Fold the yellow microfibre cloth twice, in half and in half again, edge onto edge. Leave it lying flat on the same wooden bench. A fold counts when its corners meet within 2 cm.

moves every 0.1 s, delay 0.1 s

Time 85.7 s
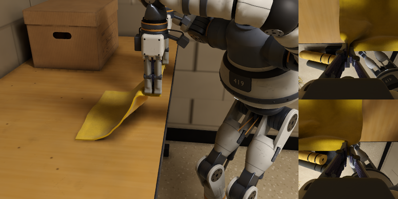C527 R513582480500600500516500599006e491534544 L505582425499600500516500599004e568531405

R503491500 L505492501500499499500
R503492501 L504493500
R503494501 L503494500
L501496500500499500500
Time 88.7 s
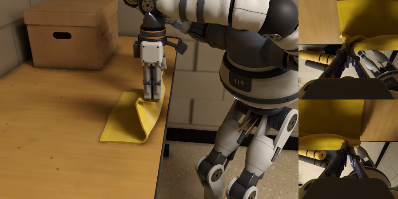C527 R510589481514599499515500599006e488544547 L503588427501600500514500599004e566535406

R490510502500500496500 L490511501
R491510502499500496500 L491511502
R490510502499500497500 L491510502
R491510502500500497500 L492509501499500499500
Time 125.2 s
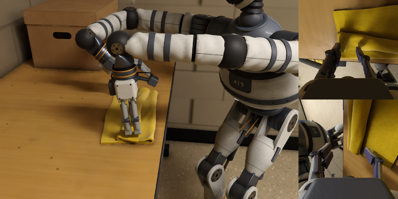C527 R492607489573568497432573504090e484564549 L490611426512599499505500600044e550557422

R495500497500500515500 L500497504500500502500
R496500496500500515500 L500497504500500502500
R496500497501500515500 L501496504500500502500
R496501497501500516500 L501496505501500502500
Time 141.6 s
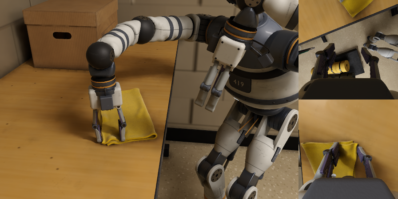C527 R474618423505600498402505482050e495561486 L538576401477597512547500588075e611542374

R500501500
hold
hold
R500500500499500504500
R500499500498500508500
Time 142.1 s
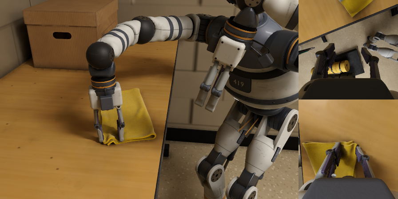C527 R474618423505600498402505482042e495561486 L538576401477597512547500588075e611542374

R501498500498500509500
R501498500498500508500
R501499500499500506500
R501500500499500505500
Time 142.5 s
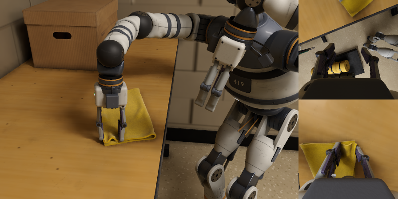C527 R474617423494600495402493482042e493557491 L538576401477596512547500588075e611542374

R500500500
hold
hold
R502501500500500500490
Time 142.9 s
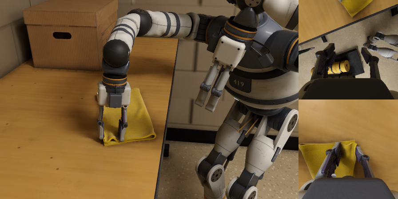C527 R474617423489599494402488482042e492556492 L538576401477597512547500588075e611542374

R504501501500500501490
R504501501500500502490
R504501501
hold
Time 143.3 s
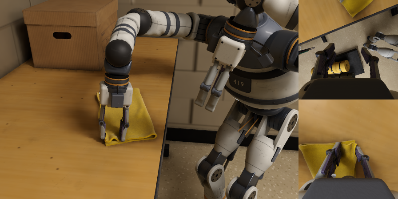C527 R476617423488599494403487482042e492555493 L538576401477597512547500588075e611542374

hold
hold
hold
R500501500500500500490
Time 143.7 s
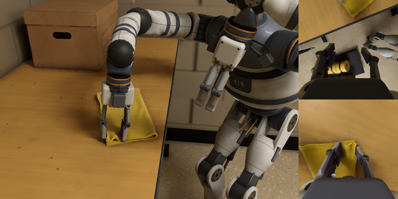C527 R476617423488599495403487482032e492555493 L538576401477597512547500588075e611542374

hold
hold
hold
R499501500501499494500
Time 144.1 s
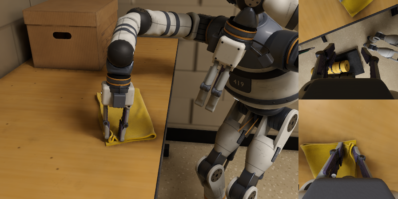C527 R476617423488599495402487482028e492555493 L538576401477597512547500588075e611542374

R497502499502500488500
R497502499503500485500
R498501499503500486500
R498501500502500488500
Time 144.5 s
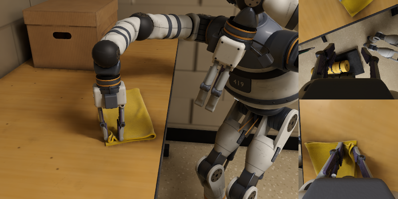C527 R475618423507600498402507481028e495560487 L538576401477597512547500588075e611542374

R499501500502500492500
R500501500501500496500
hold
hold
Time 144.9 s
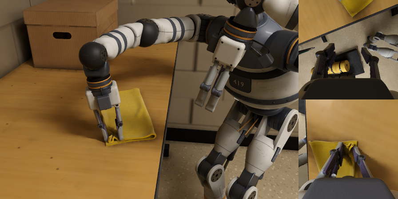C527 R475618423515599499403515482028e498562483 L538576401477597512547500588075e611542374

R505501501500500504526
R511500503499500506500
R509500503e489497516
R504500501499500501500
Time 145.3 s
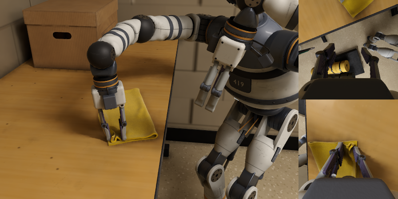C527 R478618424509600499402509481035e495560487 L538576401477596512547500588075e611542374

hold
hold
hold
hold
hold
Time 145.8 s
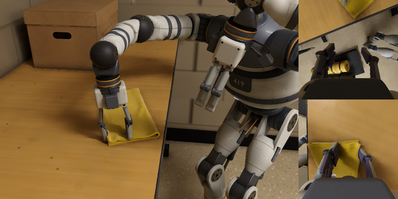C527 R478618424509600498402509482054e494560488 L538577401477597512547500588075e611542374

R506502501500500501525
R512504502
R509503501
R504501500500500500500
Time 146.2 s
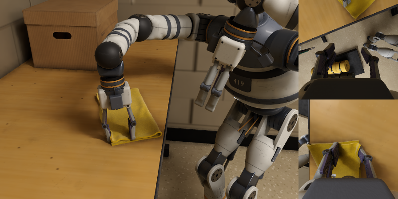C527 R481618424508600498402507482058e493559490 L538576401477596512547500588075e611542374

R501501500
hold
hold
hold
R500496500500500500462
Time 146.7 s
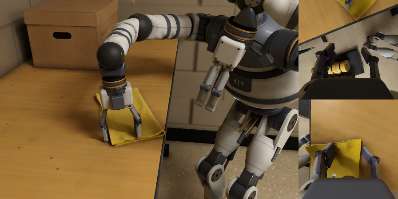C527 R481619424508600498402507482079e493559490 L538576401477597512547500588075e611542374

R499493500
R499491500
R500491500
R500493500500502500500
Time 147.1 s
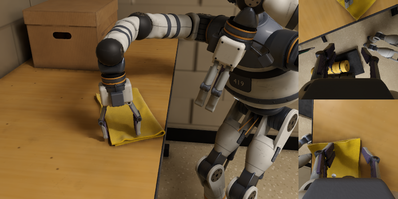C527 R481615424508600498402507482064e493558490 L538576401477597512547500588075e611542374

R500496500500505500500
R500497500500507500500
R501495500500508500500
R501494500500510500500
